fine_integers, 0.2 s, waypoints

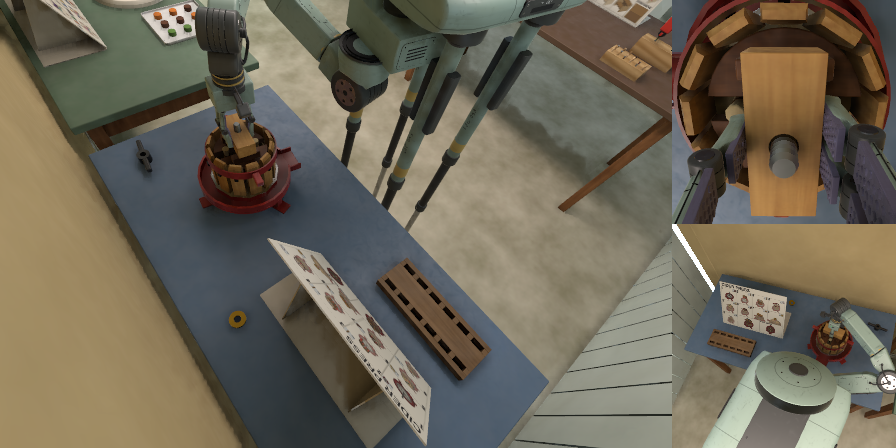R 551 -8 227, 0 0 -100, 100 0 0, 43. Base. Camera 695 585 840, -33 -39 -86, -87 48 12
55148,-779,22690,22155,22256,19,4344,0,0,0

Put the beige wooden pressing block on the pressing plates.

55137,-639,22090,22144,22280,48,3384,-5,-1,0
